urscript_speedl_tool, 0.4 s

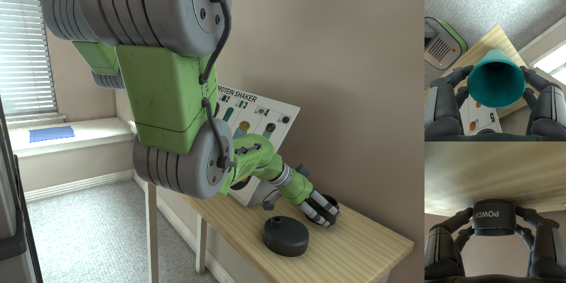R 298 389 601, 78 61 14, -18 0 98, 69, tips 18 -44 147, 18 41 147, -18 40 147, -18 -43 147. L -185 281 1025, 0 100 0, 11 0 99, 75, tips 19 48 147, 18 -43 147, -18 -43 147, -18 47 147. Base. Camera 420, 2 35 94, 100 -5 0

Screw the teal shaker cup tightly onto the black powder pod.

speedl(in_tool([-0.021, -0.011, -0.005, 0.18, 0.01, 0.13]), a=5) # right
rq_move(145) # right
set_thumb([0.000, 0.000, 0.000]) # right
set_index([0.000, 0.002, 0.001]) # right
set_middle([0.000, 0.000, 0.000]) # right
set_ring([0.000, 0.000, 0.000]) # right
speedl(in_tool([-0.029, 0.026, -0.079, 0.01, 0.00, -0.07]), a=5) # left
rq_move(134) # left
set_thumb([0.000, 0.000, 0.000]) # left
set_index([0.000, 0.000, 0.000]) # left
set_middle([0.000, 0.000, 0.000]) # left
set_ring([0.000, 0.000, 0.000]) # left
set_base([0.000, 0.000, 0.000])
